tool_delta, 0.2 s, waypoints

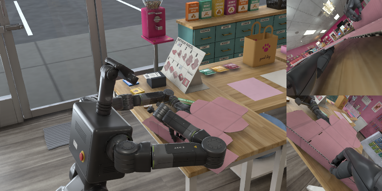R 117 916 1333, 1 100 0, 74 0 68, 0, tips 15 36 125, 21 52 126, 4 51 124, -13 48 122, -27 47 109. L 212 1013 1630, 35 82 -45, -50 57 65, 30, tips 56 -104 74, 27 -144 96, 4 -154 102, -17 -142 101, -40 -123 85. Base. Camera 1738, -2 45 89, 100 5 0

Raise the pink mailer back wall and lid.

R500499499500501500514t500491500i500511500m500511502r500512500l500512500 L500500499t500499500i500501500m499500500r500497496l500499499 B501500500
